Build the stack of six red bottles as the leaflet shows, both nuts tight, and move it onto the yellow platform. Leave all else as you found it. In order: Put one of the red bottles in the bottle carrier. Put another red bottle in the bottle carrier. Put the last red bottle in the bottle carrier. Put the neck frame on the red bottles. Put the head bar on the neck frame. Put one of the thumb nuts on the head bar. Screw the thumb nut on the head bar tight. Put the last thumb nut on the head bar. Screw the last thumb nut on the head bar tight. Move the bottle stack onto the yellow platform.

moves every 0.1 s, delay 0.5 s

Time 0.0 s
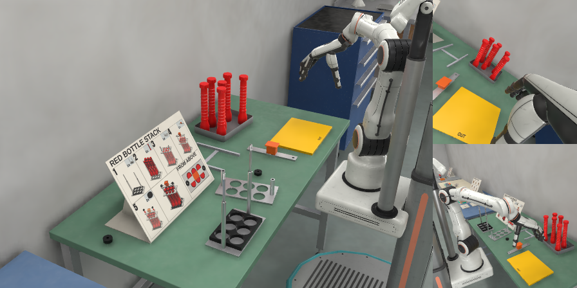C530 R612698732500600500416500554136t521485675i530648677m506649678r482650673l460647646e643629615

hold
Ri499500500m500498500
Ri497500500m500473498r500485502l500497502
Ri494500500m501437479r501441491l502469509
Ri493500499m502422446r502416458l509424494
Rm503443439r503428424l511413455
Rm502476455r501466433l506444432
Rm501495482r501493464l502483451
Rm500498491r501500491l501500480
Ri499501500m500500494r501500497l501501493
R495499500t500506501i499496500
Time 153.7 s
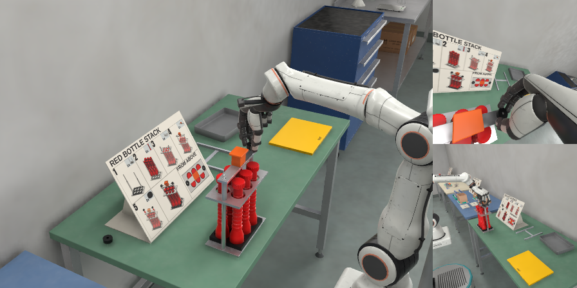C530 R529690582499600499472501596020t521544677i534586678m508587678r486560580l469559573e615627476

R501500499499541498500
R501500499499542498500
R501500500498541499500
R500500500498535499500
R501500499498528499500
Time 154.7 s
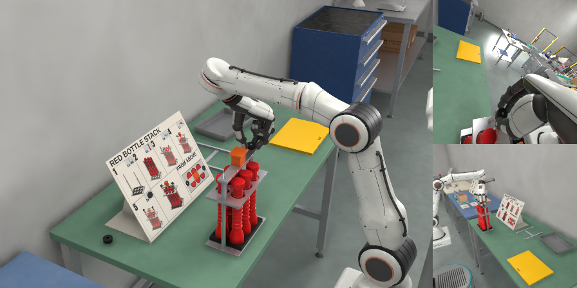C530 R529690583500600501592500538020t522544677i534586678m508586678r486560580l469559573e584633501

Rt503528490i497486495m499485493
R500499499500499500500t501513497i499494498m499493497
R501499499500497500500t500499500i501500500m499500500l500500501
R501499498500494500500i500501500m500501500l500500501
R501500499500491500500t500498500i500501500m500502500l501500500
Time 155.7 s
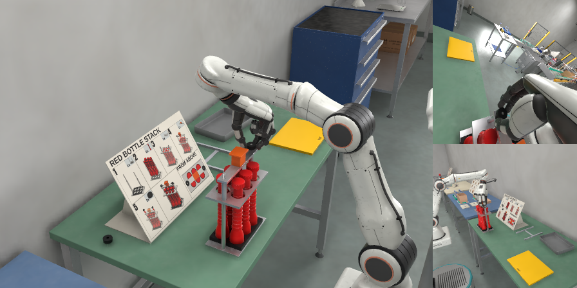C530 R529690582500600500594500534024t523542677i535588678m508588679r485561579l468559573e581635504

R501497499501457502500r500500506l501498506
R502498499501458502500r500500505l501499505
R502497499501457502500r500500503l500501504
R501497499501459502500r500500503l500500503
R502498500501463502500
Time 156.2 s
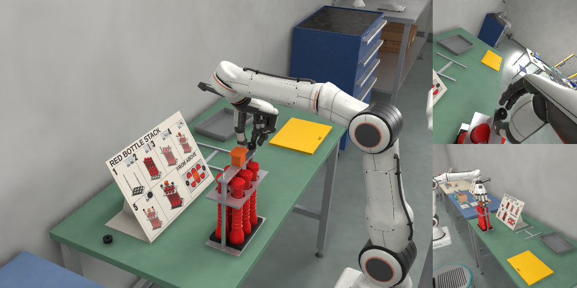C530 R529689582501600499560500580041t522535676i534598678m508598678r485559584l469558577e593629494

R502499500501466502500r500499502
R502498501501469502500
R501498501501471502500r500499501
R501499501500472502500
R501499500500472502500
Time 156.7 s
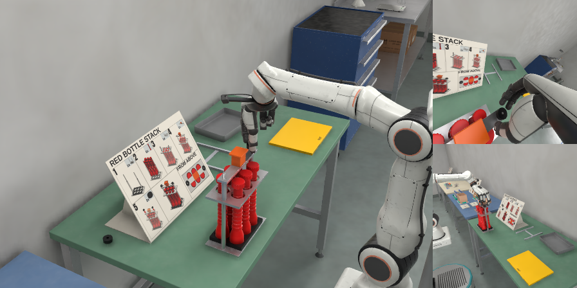C530 R529689582502600498493502600041t522535677i534598678m508598678r486558591l470556584e611627480

R501499500500472502500
R501499500500472502500
R501500501500471501500
R501500501500470501500
R501500501499468501500
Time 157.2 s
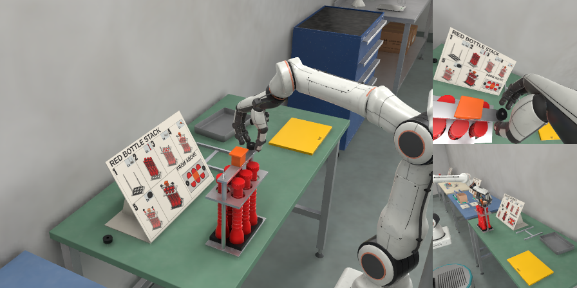C530 R529688582501600499435501576041t522535677i534598678m508598678r486557593l469556585e614627476

R501499500499466500500
R501500500499463500500
R501500500498460500500
R501501501498458500500
R500502501498458499500
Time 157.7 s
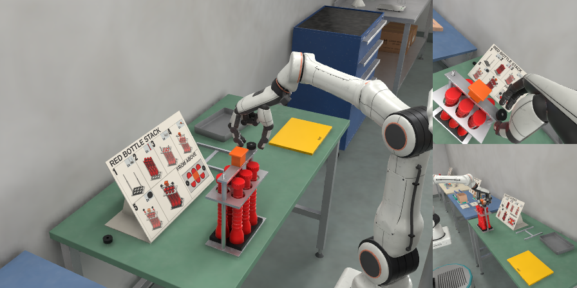C530 R529688582500600501404500529041t522535677i534598678m508598678r486557593l469556585e609627483

R500502500498461499500
R500503500498467499500
R500503500498477499500
R500502499498488498500
hold
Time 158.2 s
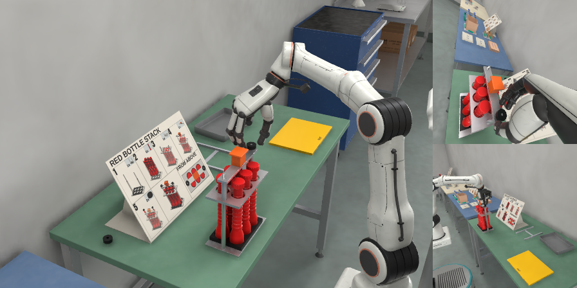C530 R529688582499600502409500458041t522535677i534598678m508598678r486557593l469555585e600630504

hold
hold
R501499500500501500500t500504500i500496500m501497500
R502499500500502500500t500510500i500491500m501492500
R502499500500503500500t500512500i500488500m500489500
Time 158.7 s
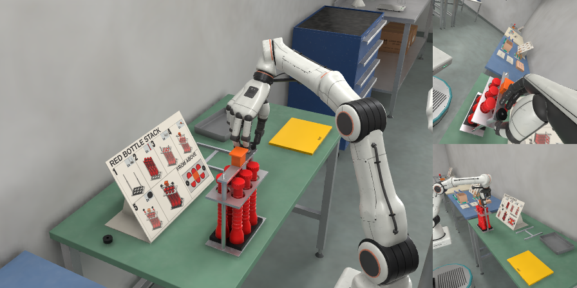C530 R529690582500600500437500423041t522535677i534598678m508598678r486557593l469556585e592637519

R501499500500505500500t500511500i500489500m500488500
R501499499500509500500t500505498i499499499m500499499r500500499l501500499
R501500499500515500500t501516494i498496497m500497497r500501496l501501496
R501500499501522501500t503527489i498491495m499492494r500500496
R501499498501529501500t504528490i498488496m499489495r500500496l501501496
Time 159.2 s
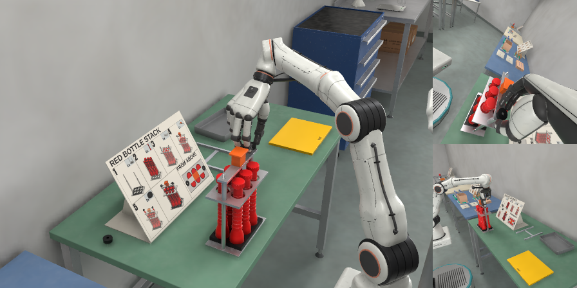C530 R529690582500600500435500424030t522541677i534592678m509593678r486557593l469556585e592638519

R500498498501536501500t503528491i498486496m499487495r500500496l501501497
R500498498501540501500r500501496l501501497
R500498498502541501500m500489496r500501496l500501497
R500498499502540501500t504528490r500501496l500500497
R500498499502538501500r500501496l500500497
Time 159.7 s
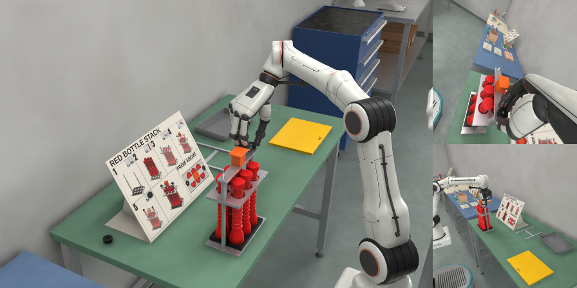C530 R529690583501600499416500446021t521546676i534588677m509589676r486558590l470556581e595634514

R500498499503535501500r500501496l500501497
R500498500503532500500
R500498500502529500500r500501497l500501498
R500498500502528500500
R500498500502528500500r499502498
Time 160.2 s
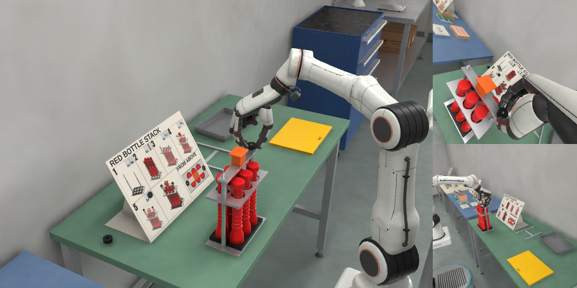C530 R529690583501600498400501509020t521546676i534587677m509588676r486558585l470558577e605628492

R500499500501527499500
R500499500501527499500
R500499500501528499500
R500499501501529499500
R500499501501530499500
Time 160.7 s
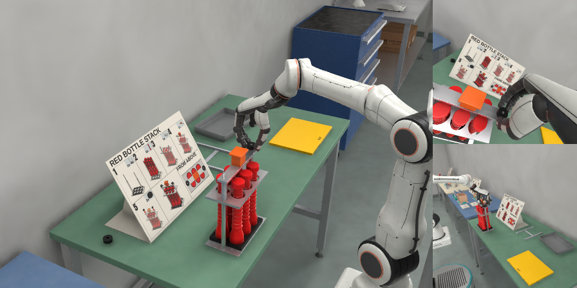C530 R529690582500600499427501568020t521546676i534587677m509588677r486559580l469559573e612627478

R500498501501533499500
R500498501500538498500
R501498501500541498500
R501499501500541498500
R501499501499541498500
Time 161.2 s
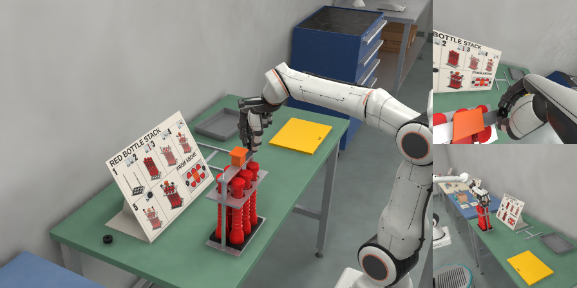C530 R529690582499600499472501596020t521546676i534587677m509588677r485561579l469559573e615627476

R501499502499541498500
R502499501499542499500
R502498501499541499500
R502498501498535499500
R501499501498528499500
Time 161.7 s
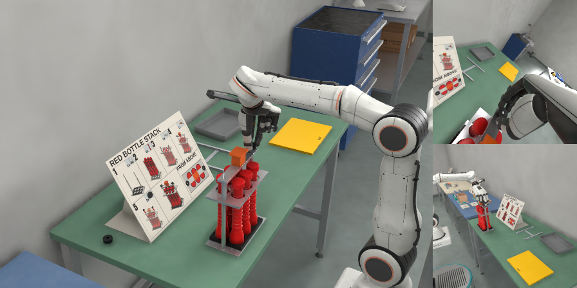C530 R529690582499600501537500593020t521546676i534587677m509588677r485561579l469559573e604627486

R502498500499517499500
R502498500499507499500
Rt505527490i497486495
hold
Rt504525492i497488496m499490496
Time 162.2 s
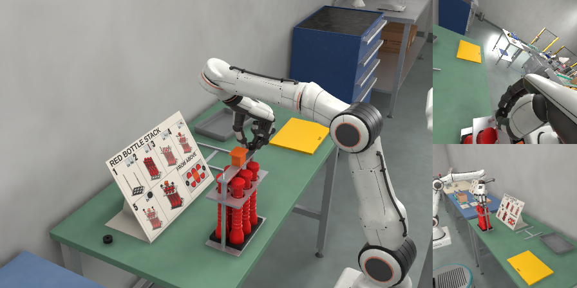C530 R529690582499600501592501538020t521546676i534587677m509588677r485561579l469559573e584633501

R502498500500499500500t502511497i499494498m500496498
R502498500500498500500t499500500i501500500m500501500
R502498500500494500500t500499500i500501500
R502498500500490500500t499499500i500502500m500502500
R502498500500483500500t500499499i500503500m500503500
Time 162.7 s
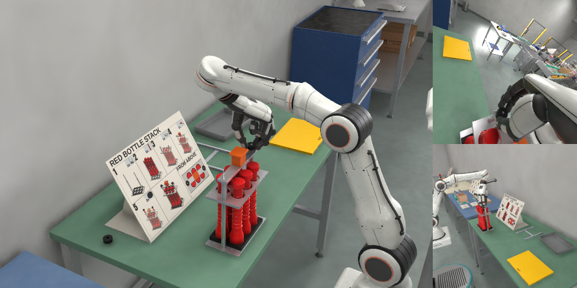C530 R529690582500600500596500528020t522546676i534587677m509588677r485561579l469559573e580636505

R502497500500475500500t499498499i500504500m500504500
R502496499500467500500t499493499i500507500m500507500r500500504l500499502
R501495498500462501500t499493500m500505501r500498505l501497508
R501496498500459501500t499494500m500504501r500497510l501498505
R501497499501457502500t500499501i500502501r500499506
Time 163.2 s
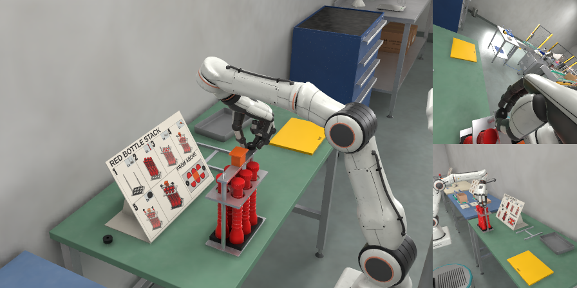C530 R529690583500600500592500539025t522542677i534589678m509590677r485561579l469559573e582634503

R501498499501457502500r500500505l501498504
R502498499501458502500r500500503
R501498499501460502500r500500503
R501498499501463502500r500500503l500500502
R502499499501466502500r500499502l500501502
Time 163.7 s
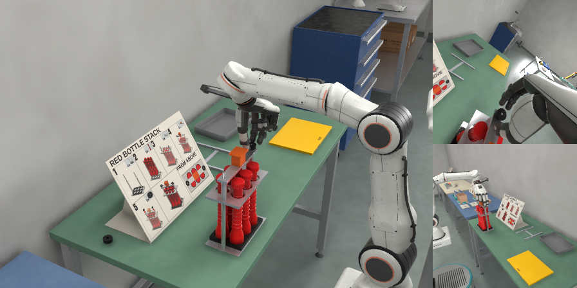C530 R529689583501600499554500584040t521535676i534596678m509597678r486559585l469556578e597628491

R502499500501469502500r500499502
R501499500500471502500
R501499500500472502500
R501499500500472502500
R501499500500472502500
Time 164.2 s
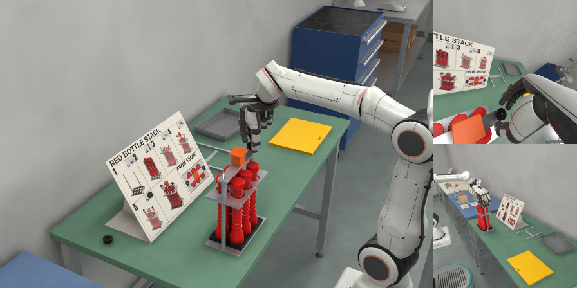C530 R529689583502600499473502596040t521535677i534597678m509597678r486558592l470554583e613627479

R500499500500471501500
R500499500500470501500
R501500501499469501500
R501500501499467501500
R500500500499465500500
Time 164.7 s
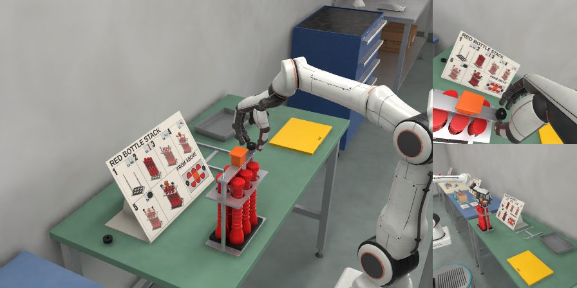C530 R529688582501600500426501568040t521535677i534597678m509597678r486557594l469555584e613627477

R500500500498463500500
R501500500498460500500
R501501500498458500500
R500502500498459499500
R499503500498461499500
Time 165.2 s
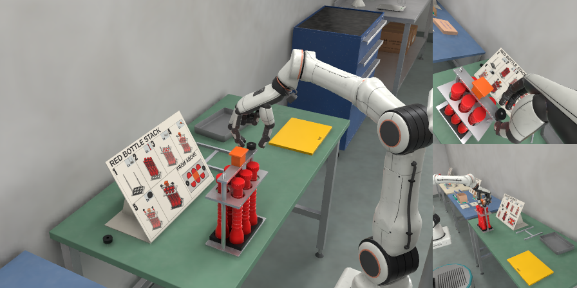C530 R529688583500600501402500522040t521535677i534597678m509597678r486557594l469555584e608627487

R499503500498468499500
R499503500498477499500
R500501499498488499500
hold
hold
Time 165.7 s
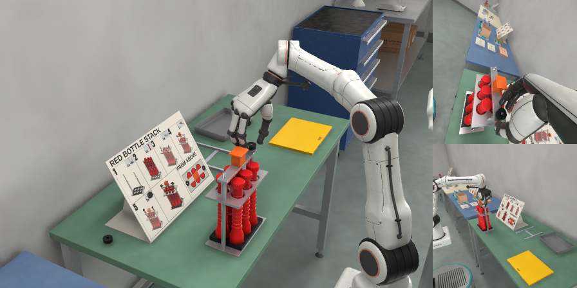C530 R529689583499600502418500443040t521535677i534597678m509597678r486557594l469555584e598632509

hold
hold
R501500498500502499500t500502500i500497500m500499500
R501501497500503499500t500507500i500492500m500494500
R501500498500503500500t500513500i500486500m500488500
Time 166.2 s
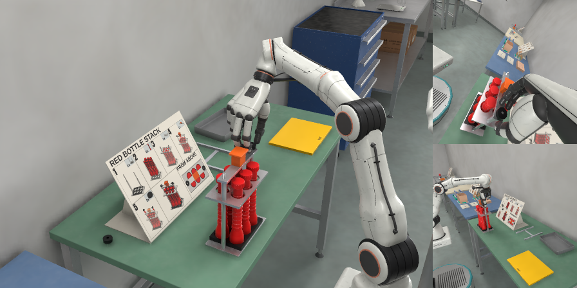C530 R529690583499600500437500422040t521535677i534597678m509597678r486557594l469555584e592638520

R501499499500504500500t500512500i499493499m500488500
R501499499500509500500t500499500i499493499m500495500
R501499498500515501500t501503499
R501499498501523501500t502515496i499490498m500495498r500500498l501500499
R501499499501529500500t504528491i498487496m500490495r500500496l501501496
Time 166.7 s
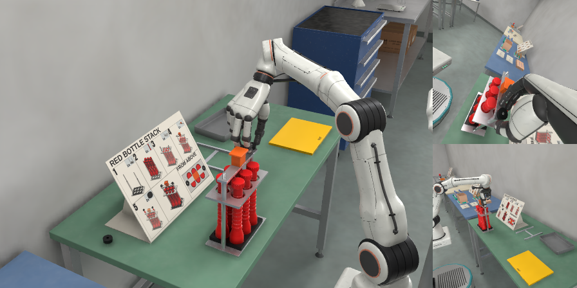C530 R529690582501600500435500424032t521539677i534592679m509594678r486557594l469555584e592637519

R501499499501535500500t505535488i497483494m499486493r500500496
R501499499501540501500r500500496l501501496
R501499498502541501500i497483494r500500496l501501497
R501498498502540501500m500487495r500501496l501501497
R501498498502537501500r500501496l500501497
